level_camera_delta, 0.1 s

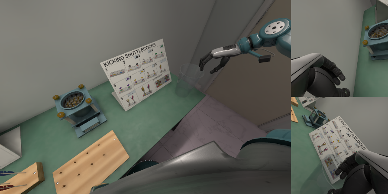R 321 315 417, -13 99 5, -93 -14 35, 36, tips 15 22 125, 21 73 125, 4 73 125. L -614 280 146, 0 100 0, -11 0 -99, 19, tips 15 -30 125, 21 -64 126, 4 -64 125. Base. Head -19 53. Camera 533, 0 80 60, 100 0 0

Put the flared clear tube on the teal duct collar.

R500500500500499500501t500500500i500499500m500500500 L500500500500500500501t500500500i500500500m500500500 B500500500 E501500
